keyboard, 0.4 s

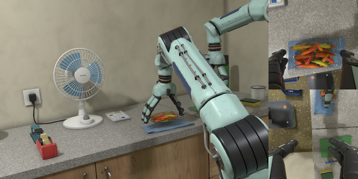R 375 287 1389, 0 100 0, -36 0 93, 99, tips 0 -61 177, 15 60 178, -15 60 178. L 114 403 1351, -6 98 18, 94 0 34, 152, tips 0 98 174, 15 -96 174, -15 -97 175. Camera 457, -1 19 98, 100 7 0

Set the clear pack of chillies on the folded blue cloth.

L> d8 f22 w2 x1
